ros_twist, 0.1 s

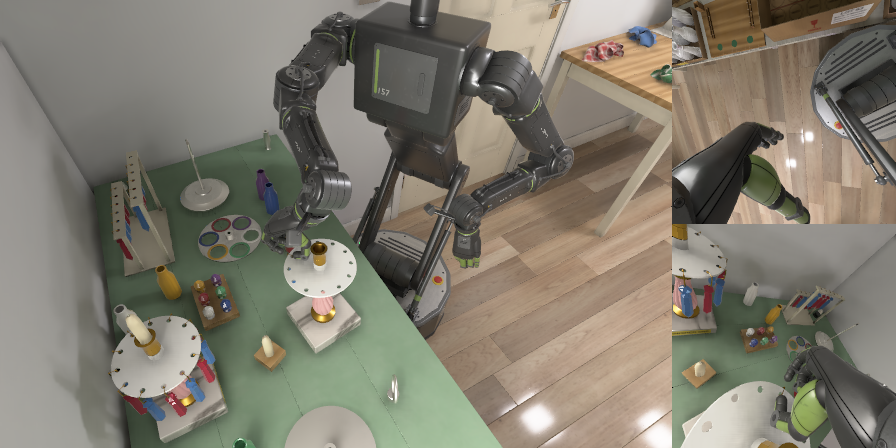R 574 1 968, -2 8 -100, 17 -98 -8, 11, tips 17 28 106, 17 66 108, 6 43 73, -10 40 63, -21 39 57. L 85 269 698, -78 7 -62, -62 -19 76, 96, tips 15 12 123, 21 -106 124, 4 -106 125, -13 -107 122, -28 -104 102. Base. Camera 963 381 1630, -57 -38 -73, -55 84 -1

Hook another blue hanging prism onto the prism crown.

right_twist: {linear: {x: -0.005, y: -0.001, z: 0.034}, angular: {x: 0.00, y: 0.00, z: 0.00}}
right_gripper: {position: 0.011}
right_thumb: {thumb_x: 0.000, thumb_y: 0.000, thumb_z: 0.000}
right_index: {index_x: 0.000, index_y: 0.000, index_z: 0.000}
right_middle: {middle_x: 0.000, middle_y: 0.000, middle_z: 0.000}
right_ring: {ring_x: 0.001, ring_y: 0.001, ring_z: 0.016}
right_little: {little_x: -0.003, little_y: 0.001, little_z: 0.016}
left_twist: {linear: {x: 0.000, y: 0.000, z: 0.000}, angular: {x: 0.00, y: 0.00, z: 0.00}}
left_gripper: {position: 0.096}
left_thumb: {thumb_x: 0.000, thumb_y: 0.000, thumb_z: 0.000}
left_index: {index_x: 0.000, index_y: 0.000, index_z: 0.000}
left_middle: {middle_x: 0.000, middle_y: 0.000, middle_z: 0.000}
left_ring: {ring_x: 0.000, ring_y: 0.000, ring_z: 0.000}
left_little: {little_x: 0.000, little_y: 0.000, little_z: 0.000}
cmd_vel: {linear: {x: 0.000, y: 0.000}, angular: {z: 0.00}}
